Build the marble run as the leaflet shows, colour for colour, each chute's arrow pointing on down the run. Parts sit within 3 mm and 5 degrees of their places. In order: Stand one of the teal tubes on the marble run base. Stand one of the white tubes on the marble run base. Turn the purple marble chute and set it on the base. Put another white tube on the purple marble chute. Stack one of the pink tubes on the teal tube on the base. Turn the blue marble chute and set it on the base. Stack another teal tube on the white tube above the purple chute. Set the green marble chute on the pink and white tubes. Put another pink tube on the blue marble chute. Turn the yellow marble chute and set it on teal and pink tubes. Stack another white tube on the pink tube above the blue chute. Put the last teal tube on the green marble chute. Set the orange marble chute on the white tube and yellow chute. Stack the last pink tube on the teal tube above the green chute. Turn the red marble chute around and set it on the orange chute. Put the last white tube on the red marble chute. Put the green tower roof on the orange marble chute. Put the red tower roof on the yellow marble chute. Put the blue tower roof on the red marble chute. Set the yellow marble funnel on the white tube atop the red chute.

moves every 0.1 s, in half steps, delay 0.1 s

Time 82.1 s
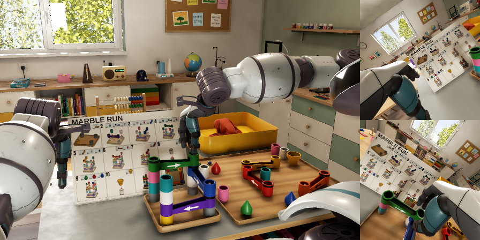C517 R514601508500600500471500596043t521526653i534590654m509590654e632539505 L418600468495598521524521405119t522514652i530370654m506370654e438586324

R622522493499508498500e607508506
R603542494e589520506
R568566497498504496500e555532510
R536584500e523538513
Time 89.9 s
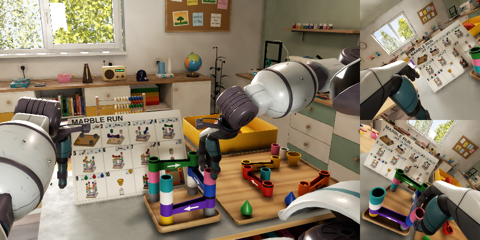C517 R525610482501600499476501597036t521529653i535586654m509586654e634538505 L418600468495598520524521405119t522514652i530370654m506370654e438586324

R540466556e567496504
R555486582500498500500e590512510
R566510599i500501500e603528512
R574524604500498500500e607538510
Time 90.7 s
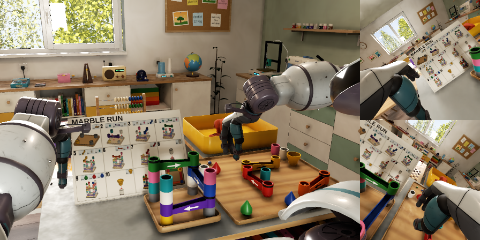C517 R546609513501600498473502596034t521531653i534585654m509585654e667545507 L418600468495598521524521405119t522514652i530370654m506370654e438586324

R575534606e587538489
R575534606501496502500e583542487
R574534604e576544486
R574534604502498499500e567540486
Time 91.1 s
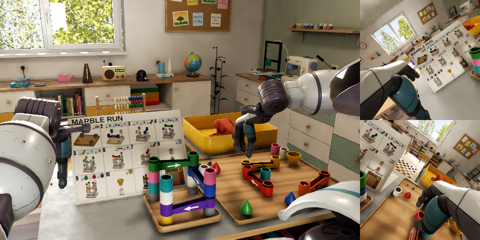C517 R563617536501600498470502595034t521531653i534585654m509585654e684553505 L418600468495598521524521405119t522514652i530370654m506370654e438586324

R574536604502498499500e555532485
R572536600e553530484
R565536591501498502500e543530487
R555536575e533526490
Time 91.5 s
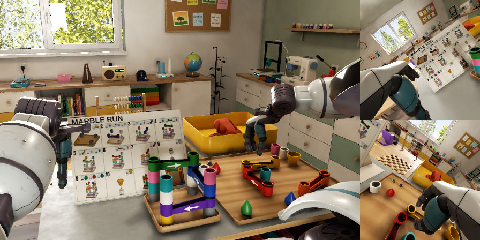C517 R578624556501600498469502595034t521531653i534585654m509585654e696560502 L418600468495598521524521405119t522514652i530370654m506370654e438586324

R539534554
R523528531
R509516513502500499500
R502506504
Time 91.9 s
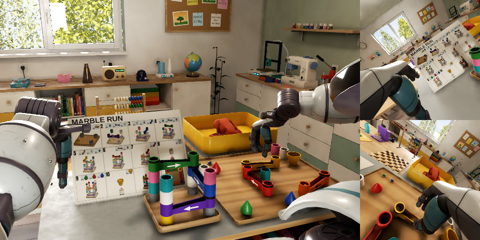C517 R585630566501600498468502595034t521531653i534585654m509585654e701565501 L418600468495598520524521405119t522514652i530370654m506370654e438586324

hold
hold
hold
R500516500
R500532500501500502500
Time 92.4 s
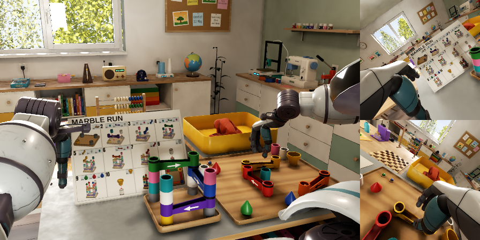C517 R585631566501600499468502595034t521531653i534585654m509585654e701565501 L418600468495598520524521405119t522514652i530370654m506370654e438586324

R500548500
R500550500e500514500
R500546500
R500534500
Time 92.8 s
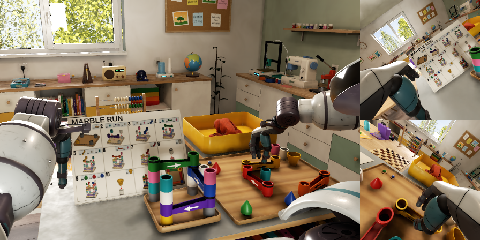C517 R585639566501600499468501595034t521531653i534585654m509585654e701568502 L418600468495598520524521405119t522514652i530370654m506370654e438586324

R500524500
R500516500
hold
R500502500
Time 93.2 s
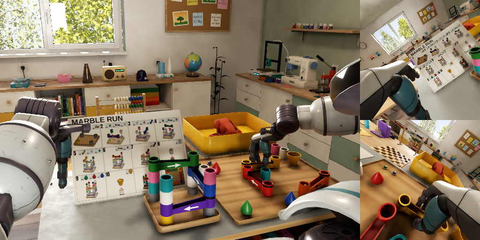C517 R585644566501600499468501595034t521531653i534585654m509585654e701570502 L418600468495598520524521405119t522514652i530370654m506370654e438586324

hold
hold
Rt500503500i500498500m500497500
Rt500505500i500494500m500496500
Ri500491500m500495500
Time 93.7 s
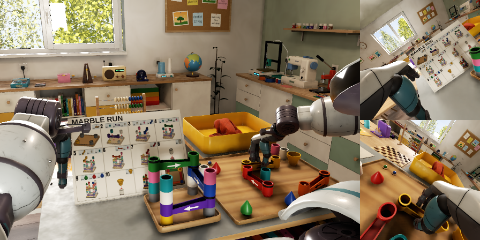C517 R585644566500600499468501595031t521533653i534584654m509584654e701570502 L418600468495598520524521405119t522514652i530370654m506370654e438586324

Rt500504500i500496500m500495500
Rt500504500i500496500m500495500
Rt501504499m500498499
Rt502516495i498492498m499494497
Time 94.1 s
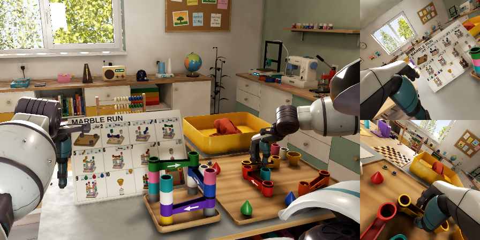C517 R585644566500600499468501595023t521536653i534579655m509579655e701570502 L418600468495598520524521405119t522514652i530370654m506370654e438586324

R500496500t503528490i497487495m499488494
R500480500i498486495
R500458500t503527491i498485495m499487495
R500430500t503528490i498484495e504472494
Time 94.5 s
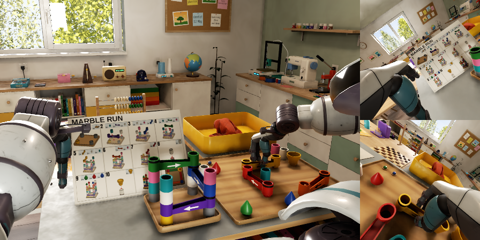C517 R585642566500600499468501595019t521539652i534578654m509578654e701570502 L418600468495598520524521405119t522514652i530370654m506370654e438586324

R496412497t503527490i498485495e504466494
R481404485500494500500t503526491e492462497
R464414469499488498500t503525491i498486495m500488495e485464501
R441428451499480498500t503524492i498486496e476468506
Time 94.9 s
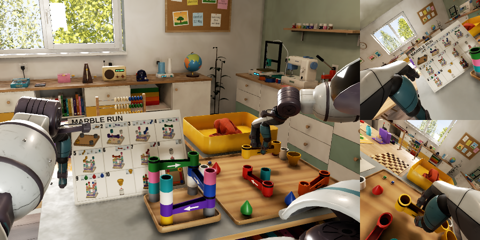C517 R583625565500600499466501594019t521538653i534577654m508578654e701564501 L418600468495598520524521405119t522514652i530370654m506370654e438586324

R423442438500474500500t503523492i498487496m500489496e467474510
R414460429500466500500t503523493e457474513
R411466427500462500500t502522493i498488496m499490496
R413472428500460500500t502521493
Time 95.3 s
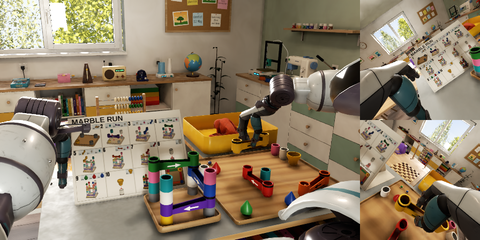C517 R567614552501600500448501586019t521538653i534577655m509578654e695558503 L418600468495598520524521405119t522514652i530370654m506370654e438586324

R414476429498460501500e454490515
R417478430498458501500t502520494i498489496e453486513
R415476431498456501500e448484513
R418476432500454500500e446490514
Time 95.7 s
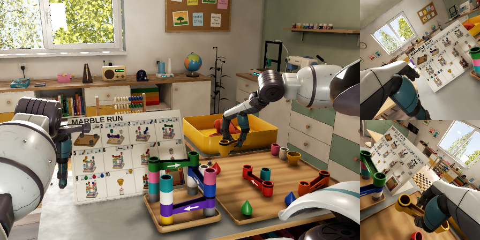C517 R550610538501600500426501568019t521538653i533578654m509578654e685555506 L418600468495598520524521405119t522514652i530370654m506370654e438587324

R418476432500454500500t502521493i499488496e442492514
R419478434498454501500e439494513
R416476433498454501500
R418478432498454501500t502522493
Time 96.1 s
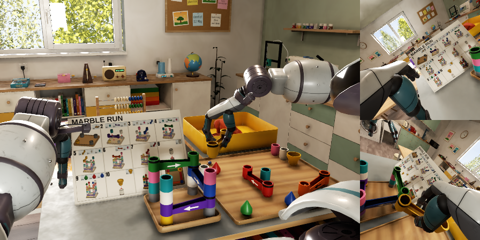C517 R534605525502600500409501541019t521538653i534577654m509578654e673552508 L418600468495598520524521405119t522514652i530370654m506370654e438586324

R418476432498454501500e425502512
R418476432498456501500e420504510
R417476430498456501500e418500506
R414478429498458501500
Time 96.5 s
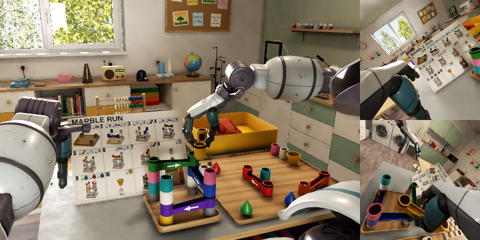C517 R517600511502600500401502510019t521538653i534577654m509578654e658552511 L418600468495598520524521405119t522514652i530370654m506370654e438586324

R414476429499460503500
R412476429501462502500e402506497
R413476428500466500500e396500490
R417480430500470500500e401496486
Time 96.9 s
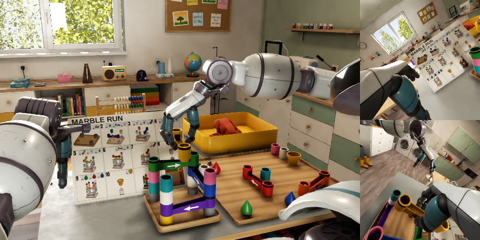C517 R500595497501600500402501482019t521538653i534577654m509578654e639554511 L418600468495598520524521405119t522514652i530370654m506370654e438586324

R428488438498476501500e414502486
R446502456498486501500
R466510473500492500500
R486510489501496502500
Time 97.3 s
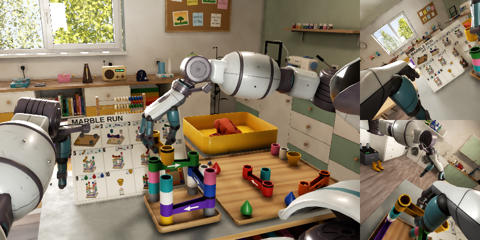C517 R486594486502600499405501468019t521538653i534577654m509578654e621554508 L418600468495598520524521405119t522514652i530370654m506370654e438586324

hold
hold
R502498499
hold
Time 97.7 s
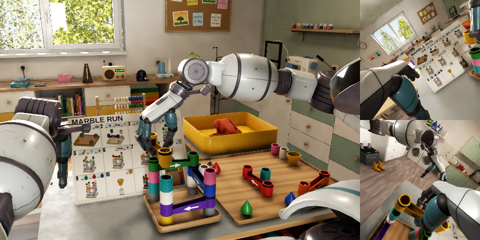C517 R485594485501600500406501467019t521538653i534577654m509578654e619555508 L418600468495598520524521405119t522514652i530370654m506370654e438586324

hold
R504518503500504500500
R505536506500506500500
R505546506
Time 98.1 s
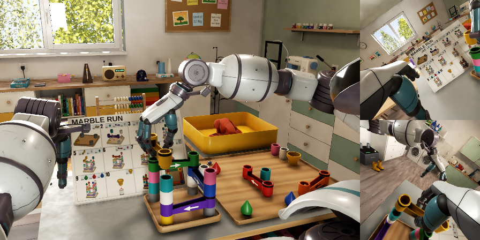C517 R485595485501600500405501468019t521538653i534577654m509578654e620555508 L418600468495598521524521405119t522514652i530370654m506370654e438586324

R504538503e506512504
R500528500
R500516500
R499512498
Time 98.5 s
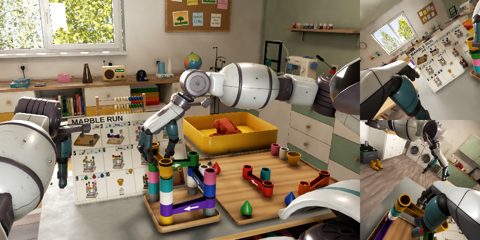C517 R486604486501600500405501469019t521538653i534577654m509578654e621558509 L418600468495598520524521405119t522514652i530370654m506370654e438586324

R500510500
R500510500
R500508500
hold
